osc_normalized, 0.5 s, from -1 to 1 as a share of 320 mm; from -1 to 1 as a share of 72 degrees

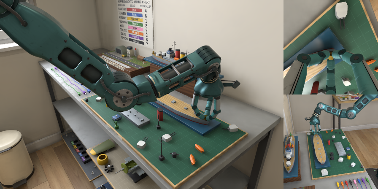R 600 -121 63, 0 0 -100, -91 -41 0, 8, tips 0 -12 152, 10 6 152, -11 6 152. Base. Camera 57 -527 491, 49 74 -46, 82 -57 -5

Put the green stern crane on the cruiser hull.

[-0.001, 0.000, 0.011, 0.000, 0.000, 0.000, 0.77, 0.000, -0.023, 0.004, 0.019, 0.011, 0.004, -0.019, 0.014, 0.005, 0.000, 0.000, 0.000]
